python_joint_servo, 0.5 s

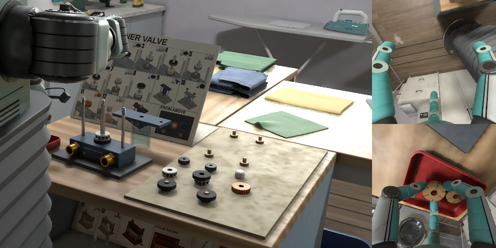R joints 83 -2 -103 64 -118 90 63, 539 60 892, 0 0 -100, -92 38 0, 37, tips 0 -26 146, 23 14 146, -23 14 146. L joints 112 59 -83 125 -113 131 -68, 360 276 1176, 0 0 -100, 0 -100 0, 142, tips 0 82 147, 71 -41 147, -71 -41 147. Torso joints 426. Base. Camera -762 -519 1429, 94 12 -33, 15 -99 7
right.servo_j([1.449, -0.029, -1.791, 1.120, -2.057, 1.577, 1.091])
right.gripper.move(0.037)
right.move_thumb(0.000, -0.026, 0.146)
right.move_index(0.023, 0.014, 0.146)
right.move_middle(-0.023, 0.014, 0.146)
left.servo_j([1.960, 1.031, -1.454, 2.183, -1.970, 2.283, -1.184])
left.gripper.move(0.142)
left.move_thumb(0.000, 0.082, 0.147)
left.move_index(0.071, -0.041, 0.147)
left.move_middle(-0.071, -0.041, 0.147)
torso.move(0.426)
base.move(0.000, 0.000, 0.000)

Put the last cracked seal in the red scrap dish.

right.servo_j([1.434, -0.034, -1.795, 1.110, -2.063, 1.563, 1.094])
right.gripper.move(0.023)
right.move_thumb(0.000, -0.024, 0.145)
right.move_index(0.019, 0.012, 0.145)
right.move_middle(-0.019, 0.012, 0.145)
